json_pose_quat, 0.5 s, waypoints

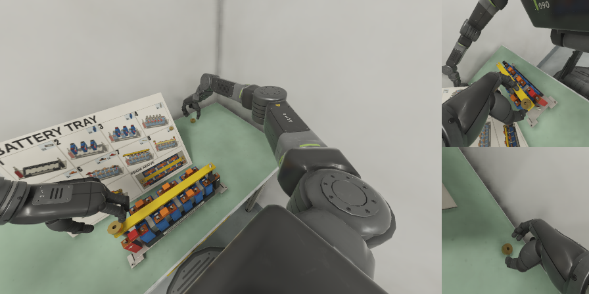R 665 -398 42, -1 0 -100, 91 42 0, 48, tips 15 15 124, 24 78 126, 6 78 125, -10 40 66, -21 39 60. L 314 56 172, -1 0 -100, 26 97 0, 46, tips 15 -16 124, 24 -77 125, 7 -78 125, -10 -40 66, -21 -39 59. Base. Head -42 45. Camera 86 -55 529, 48 -47 -74, -67 -74 5
{"right": {"position": [0.665, -0.398, 0.042], "rotation": [0.002, -0.536, -0.844, 0.001], "gripper": 0.048, "thumb": [0.015, 0.015, 0.124], "index": [0.024, 0.078, 0.126], "middle": [0.006, 0.078, 0.125], "ring": [-0.010, 0.040, 0.066], "little": [-0.021, 0.039, 0.060]}, "left": {"position": [0.314, 0.056, 0.172], "rotation": [0.004, -0.129, -0.992, 0.001], "gripper": 0.046, "thumb": [0.015, -0.016, 0.124], "index": [0.024, -0.077, 0.125], "middle": [0.007, -0.078, 0.125], "ring": [-0.010, -0.040, 0.066], "little": [-0.021, -0.039, 0.059]}, "base": [0.000, 0.000, 0.000], "head": [-0.732, 0.787]}

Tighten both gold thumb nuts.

{"right": {"position": [0.665, -0.398, 0.017], "rotation": [0.001, -0.536, -0.844, 0.001], "gripper": 0.036, "thumb": [0.015, 0.022, 0.124], "index": [0.024, 0.072, 0.126], "middle": [0.006, 0.072, 0.125], "ring": [-0.010, 0.040, 0.065], "little": [-0.021, 0.040, 0.059]}, "left": {"little": [-0.021, -0.039, 0.060]}, "head": [-0.729, 0.787]}
